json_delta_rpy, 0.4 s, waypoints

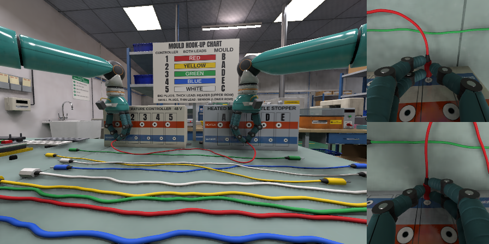R 619 -180 53, 8 0 -100, -2 100 0, 4, tips 0 -13 146, 12 8 147, -12 9 147. L 630 281 53, 8 0 -100, 14 99 1, 4, tips 0 11 146, 12 -11 147, -12 -9 147. Base. Camera 182 6 128, 100 6 -5, 6 -100 0

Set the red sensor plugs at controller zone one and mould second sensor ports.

{"right": {"position": {"x": 5.3, "y": -0.8, "z": 0.3}, "grip": 0.00, "thumb": {"thumb_x": 0.0, "thumb_y": 4.8, "thumb_z": -1.9}, "index": {"index_x": 0.0, "index_y": -5.0, "index_z": -1.9}, "middle": {"middle_x": 0.0, "middle_y": -3.6, "middle_z": -1.3}}, "left": {"position": {"x": 5.6, "y": -0.6, "z": 0.2}, "grip": 0.00, "thumb": {"thumb_x": 0.0, "thumb_y": -6.1, "thumb_z": -2.3}, "index": {"index_x": 0.0, "index_y": 4.9, "index_z": -2.0}, "middle": {"middle_x": 0.0, "middle_y": 3.9, "middle_z": -1.4}}}
